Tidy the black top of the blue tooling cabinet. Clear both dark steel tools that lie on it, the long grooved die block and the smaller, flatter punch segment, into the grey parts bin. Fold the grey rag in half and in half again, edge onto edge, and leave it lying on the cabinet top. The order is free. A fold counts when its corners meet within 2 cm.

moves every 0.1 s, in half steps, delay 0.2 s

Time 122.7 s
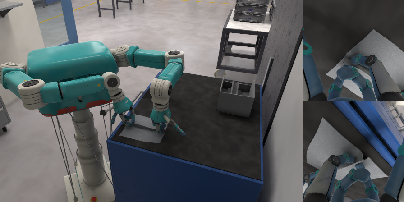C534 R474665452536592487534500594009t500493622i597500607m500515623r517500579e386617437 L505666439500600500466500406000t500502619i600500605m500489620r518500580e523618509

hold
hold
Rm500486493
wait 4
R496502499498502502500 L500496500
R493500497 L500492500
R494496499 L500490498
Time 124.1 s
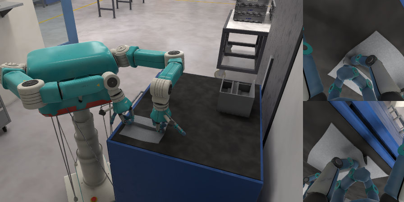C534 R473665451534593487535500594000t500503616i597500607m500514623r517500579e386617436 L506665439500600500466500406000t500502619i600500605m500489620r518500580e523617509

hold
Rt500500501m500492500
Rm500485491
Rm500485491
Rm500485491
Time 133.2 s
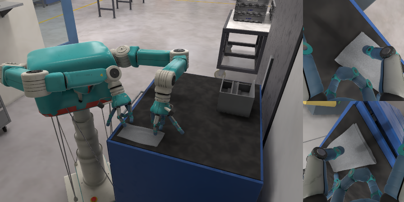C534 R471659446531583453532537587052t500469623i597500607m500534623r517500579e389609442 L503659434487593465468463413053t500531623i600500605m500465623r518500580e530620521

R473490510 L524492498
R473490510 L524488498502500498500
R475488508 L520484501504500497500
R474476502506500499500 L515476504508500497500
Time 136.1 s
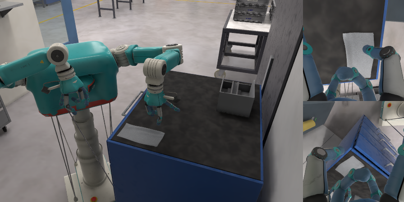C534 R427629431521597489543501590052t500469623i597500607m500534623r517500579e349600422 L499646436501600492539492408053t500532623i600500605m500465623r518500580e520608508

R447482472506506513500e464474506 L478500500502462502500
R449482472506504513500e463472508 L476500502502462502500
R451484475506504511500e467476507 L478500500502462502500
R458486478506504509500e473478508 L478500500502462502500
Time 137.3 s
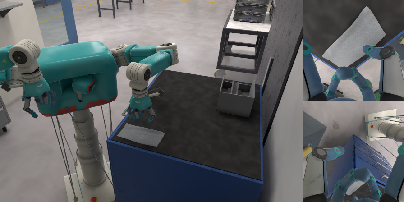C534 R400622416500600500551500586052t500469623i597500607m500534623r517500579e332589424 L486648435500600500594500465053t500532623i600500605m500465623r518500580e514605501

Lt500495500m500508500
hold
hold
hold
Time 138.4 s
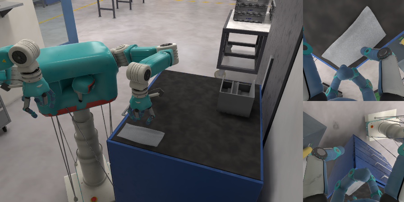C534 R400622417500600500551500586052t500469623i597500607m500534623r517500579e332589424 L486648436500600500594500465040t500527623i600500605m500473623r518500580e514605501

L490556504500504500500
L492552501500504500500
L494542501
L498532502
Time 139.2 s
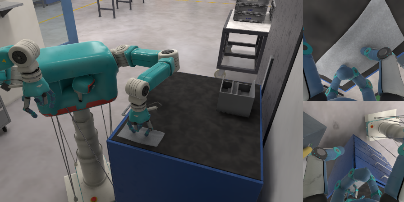C534 R401622417500600500551500586052t500469623i597500607m500534623r517500579e332589424 L484664436500600500593500463040t500527623i600500605m500473623r518500580e516612500

L500498502
L500502502
L500504502
L498504502
L498504502
L498506502
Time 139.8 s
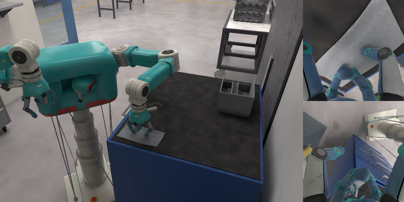C534 R400622417500600500551500586052t500469623i597500607m500534623r517500579e332589424 L484664436500600500593500463040t500527623i600500605m500473623r518500580e516613500

hold
L500506502
hold
hold
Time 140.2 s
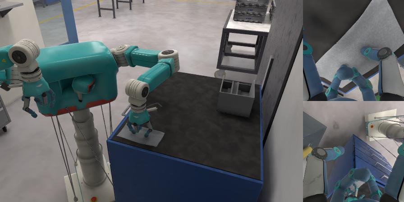C534 R400622417500600500551500586052t500469623i597500607m500534623r517500579e332589424 L484665436500600500593500463039t500526623i600500605m500474622r518500580e516613500

Lt500490502m500507501
Lt500483498m500512498
Lt500482496m500512497
Lt500480492m500513495
Lt500482491m500512495
Lm500511496
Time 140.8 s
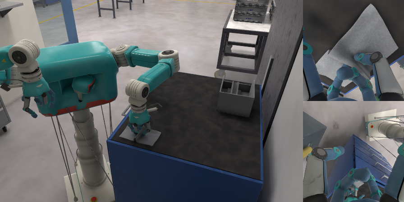C534 R400622417500600500551500586052t500469623i597500607m500534623r517500579e332589424 L484666436500600500593499463011t500509620i600500605m500485620r518500580e516613500

Lm500511496
hold
Lt500490492m500512495
hold
Lt500490493
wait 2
L500492500500502500500
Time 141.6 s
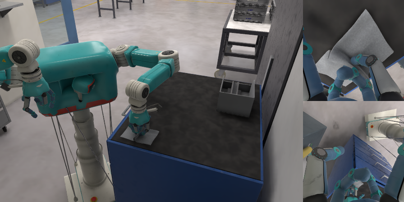C534 R400622417500600500551500586052t500469623i597500607m500534623r517500579e332589424 L484666436500600500593500463001t500502619i600500605m500488620r518500580e516614500

L500484500m500512494
L500476500
L500470502
L500466502
L498462502
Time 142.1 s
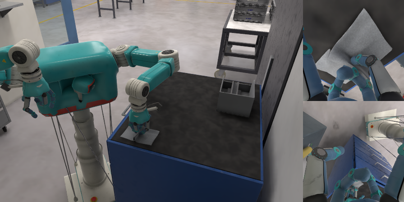C534 R400622416500600500551500586052t500469623i597500607m500534623r517500579e332589424 L484663436500600500593500462001t500502619i600500605m500488620r518500580e516612500

L498458500
L500456502
L498456502
L498456502
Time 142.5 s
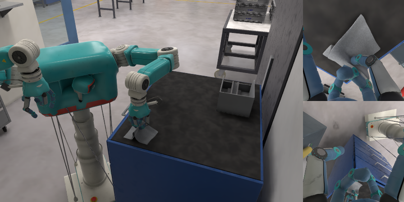C534 R400622416500600500551500586052t500469623i597500607m500534623r517500579e332589424 L484656436500600500593500462001t500502619i600500605m500488620r518500580e515609501

L498462500
L500466500
L500472502
L498478502
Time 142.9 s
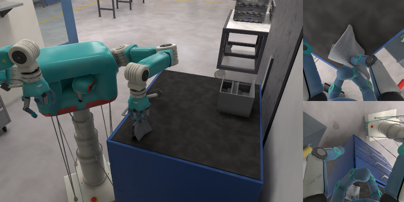C534 R400622417500600500551500586052t500469623i597500607m500534623r517500579e332589424 L484647436500600500593500462001t500502619i600500605m500488620r518500580e514605501

L498486502t500490494
hold
hold
Lt500491493
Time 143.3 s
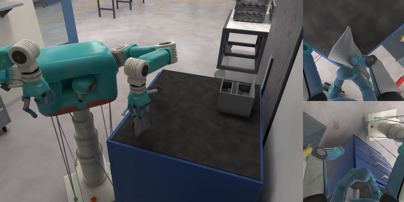C534 R400622417500600500551500586052t500469623i597500607m500534623r517500579e332589424 L484643436500600500593500462001t500502619i600500605m500488620r518500580e513603500

hold
hold
hold
hold
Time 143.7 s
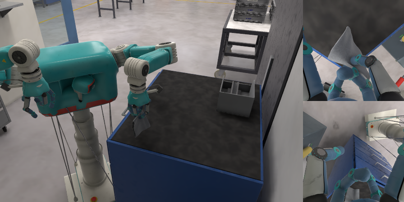C534 R400622417500600500551500586052t500469623i597500607m500534623r517500579e332589424 L484643435500600500593500462001t500502620i600500605m500488621r518500580e513603500

hold
hold
hold
hold
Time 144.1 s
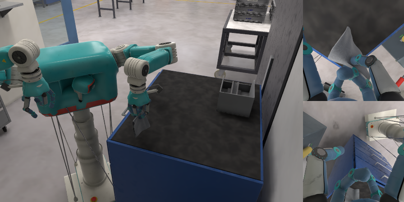C534 R400622417500600500551500586052t500469623i597500607m500534623r517500579e332589424 L484643435500600500593500462001t500502619i600500605m500488621r518500580e513603500

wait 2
L482494513
L460490527
L439488538
L428488544500500502500
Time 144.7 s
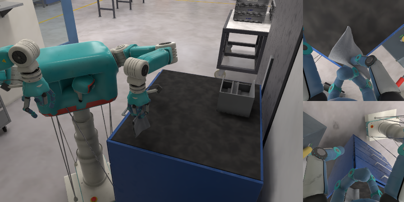C534 R401622416500600500551500586052t500469623i597500607m500534623r517500579e332589424 L483643436500600500593500462001t500502619i600500605m500488621r518500580e513603501

L425492549503500504500
L425496549503500506500
L427500548503500508500
L428502546504500510500
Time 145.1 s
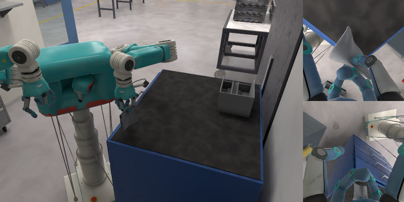C534 R400622417500600500551500586052t500469623i597500607m500534623r517500579e332589424 L468642445499600501593501462001t500502619i600500605m500488621r518500580e512601501

L438512540503500508500
L450522532503500508500
L462532526504500510500
L471538519504500510500
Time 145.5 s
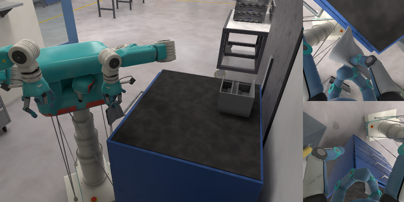C534 R400622417500600500551500586052t500469623i597500607m500534623r517500579e332589424 L453643455494600503592507462001t500502619i600500605m500488621r518500580e511600500

L485538510503500508500
L502536502503500506500
L521526495503500506500
L535518488501500508500
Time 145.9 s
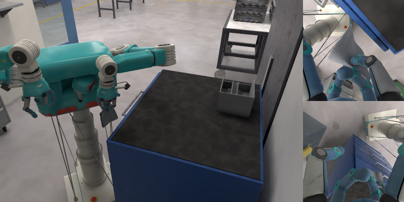C534 R400622417500600500551500586052t500469623i597500607m500534623r517500579e332589424 L447651458488599505592513463001t500502619i600500605m500488621r518500580e511605498

L540508485501500508500
L542500485503500506500
L542498485503500506500
L544498483503500508500
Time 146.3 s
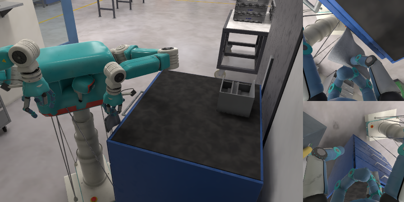C534 R400622417500600500551500586052t500469623i597500607m500534623r517500579e332589424 L453656456482598507591519463001t500502619i600500605m500488621r518500580e516610501

L546500483504500510500
L546502483504500512500
L548504484504500512500
L548504484506500513500
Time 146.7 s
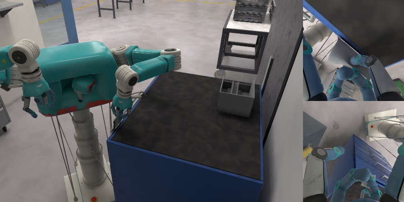C534 R400622417500600500551500586052t500469623i597500607m500534623r517500579e332589424 L463656452477597510590525464001t500502619i600500605m500488621r518500580e519612504

L548504482506500515500
L547504480506500515500
L550506482507500517500
L550506482507500519500
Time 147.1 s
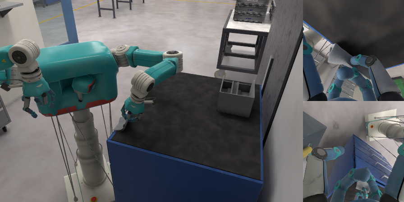C534 R400622417500600500551500586052t500469623i597500607m500534623r517500579e332589424 L473657448467593513586536465001t500502619i600500605m500488621r518500580e521616506

L550506482507500517500
L547504480509500517500
L544504483506500515500
L533504489504500514500
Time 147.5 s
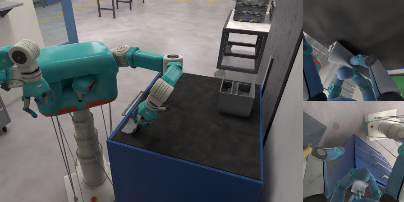C534 R401622417500600500551500586052t500469623i597500607m500534623r517500579e332589424 L484659444455587518581549467000t500502619i600500605m500488621r518500580e521621505

L519500495
hold
hold
L498498502
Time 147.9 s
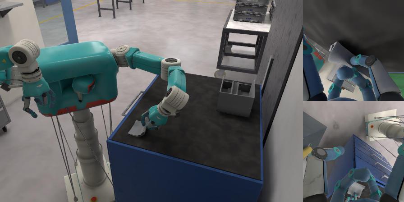C534 R401622416500600500551500586052t500469623i597500607m500534623r517500579e332589424 L491660441447582522576558469000t500502619i600500605m500488621r518500580e518623501

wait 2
Lt500505502m500494502
Lt500513502m500490501
Lt500513502
Lt500513501m500490501
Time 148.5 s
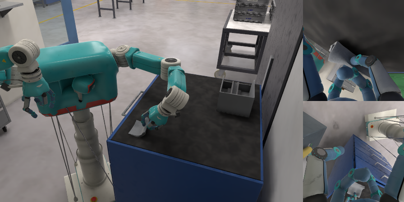C534 R400622416500600500551500586052t500469623i597500607m500534623r517500579e332589424 L491660441447582521576557469001t500502619i600500605m500487621r518500580e518623501

Lt500513500m500488501
Lt500511499m500488501
Lt500507499m500488501
hold
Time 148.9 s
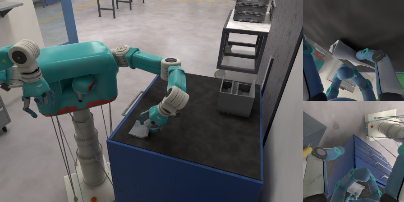C534 R400622416500600500551500586052t500469623i597500607m500534623r517500579e332589424 L491660441447582521576557469030t500518621i600500605m500476622r518500580e518623501

Lt500502500
Lt500505503
hold
Lt500503502
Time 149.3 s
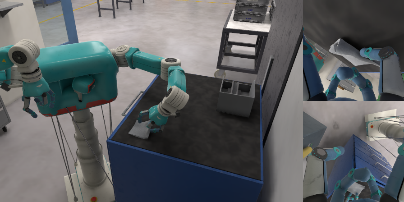C534 R400622417500600500551500586052t500469623i597500607m500534623r517500579e332589424 L491660441447582521576557469048t500525620i600500605m500465623r518500580e518623501

hold
L500496502
L512494498502500502500
L521494493
L527494490
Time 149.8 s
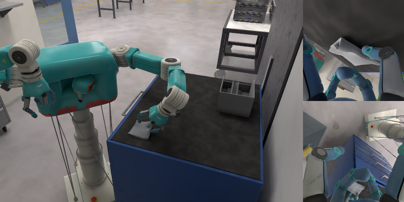C534 R400622417500600500551500586052t500469623i597500607m500534623r517500579e332589424 L491660441447582521576557469053t500530623i600500605m500464623r518500580e518623501

L527492492
L527488492
L525484494497498496500
L526468496494498487500
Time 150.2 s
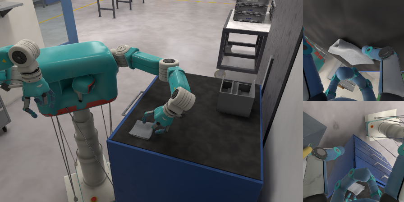C534 R400622416500600500551500586052t500469623i597500607m500534623r517500579e332589424 L497659439446581522575558470053t500530623i600500605m500464623r518500580e516623498

L527450502490500477500
L522434511489500469500
L519426519486500464500e519434540
L516424536486500464500e525428557
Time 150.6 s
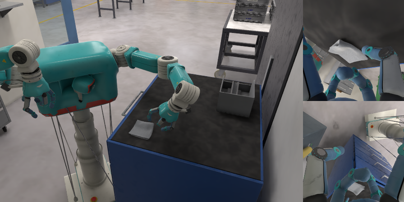C534 R401622416500600500551500586052t500469623i597500607m500534623r517500579e332589424 L503653437453587519580550468053t500530623i600500605m500464623r518500580e515618498

L510426551486500466500
L507430556486500466500
L506434552487500468500
L505444544490500473500
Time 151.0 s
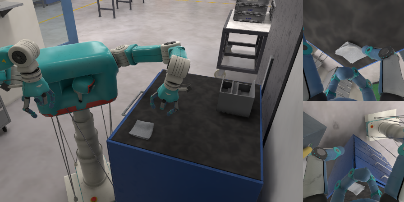C534 R400622416500600500551500586052t500469623i597500607m500534623r517500579e332589424 L507638444478597509590524464053t500530623i600500605m500464623r518500580e520604509

L503456534493502481500e504466538
L501474520496502488500
L499490508
hold
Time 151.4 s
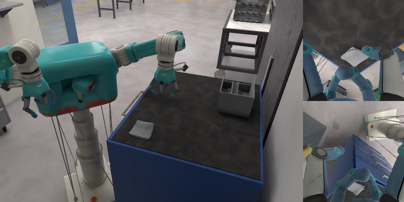C534 R400622417500600500551500586052t500469623i597500607m500534623r517500579e332589424 L509627453498600501593502463053t500530623i600500605m500464623r518500580e523595520

hold
Rt500490500i477500514m500507500r491500518 Lt500511500i477500515m500496500r491500517
Rt500482500i452500516m500515500r456500541 Lt500519500i451500519m500488500r455500541
Rt500475500i464500514m500522500r427500541 Lt500525500i463500515m500480500r426500541
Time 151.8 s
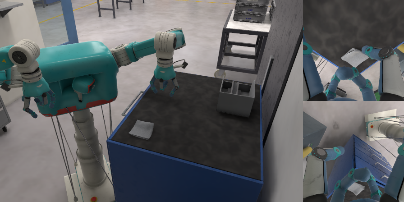C534 R401622416500600500551500586052t500469623i597500607m500534623r517500579e332589424 L509626454500600501593500463053t500530623i600500605m500464623r518500580e523594521

Rt500474500i488500505m500526500r426500527 Lt500525500i485500505m500474500r427500527
Rt500474499i511500500m500526499r441500507 Lt500525500i509500500m500474500r442500507
Rt500484500i512500500m500518499 Lt500516500m500481499r468500498
Rt500491499r485500498
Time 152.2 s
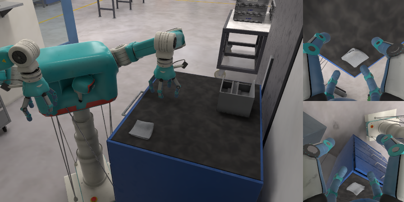C534 R400622417500600500551500586098t500444624i561500623m500555624r460500625e332589424 L509626454500600501593500463096t500555624i561500623m500446624r460500625e523594521

Lt500503500
Lt500502499
Rt500501500
Rt500501500 Lr499500500
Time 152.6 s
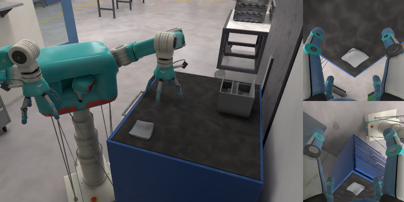C534 R400622417500600500551500586126t500427623i573500623m500573623r428500623e332589424 L509626454500600501593500463126t500571624i572500623m500427623r429500623e523594521

hold
hold
hold
hold
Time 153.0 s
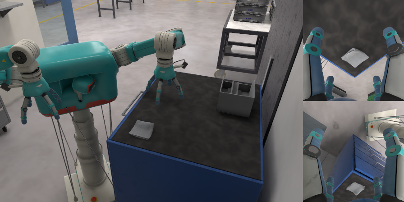C534 R400622417500600500551500586126t500428623i573500623m500573623r427500623e332589424 L509626454500600501593500463126t500572623i572500623m500427623r427500623e523594521

hold
hold
hold
hold
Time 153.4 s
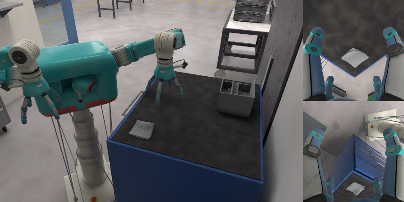C534 R400622417500600500551500586126t500428623i573500623m500573623r427500623e332589424 L509626454500600501593500463126t500573623i572500623m500427623r427500623e523594521

hold
hold
hold
hold
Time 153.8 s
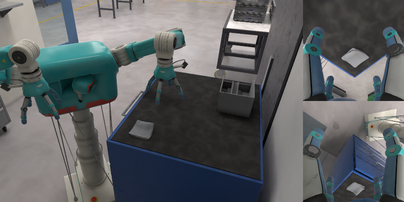C534 R400622417500600500551500586126t500428623i573500623m500573623r427500623e332589424 L509626454500600501593500463126t500573623i572500623m500427623r427500623e523594521

done
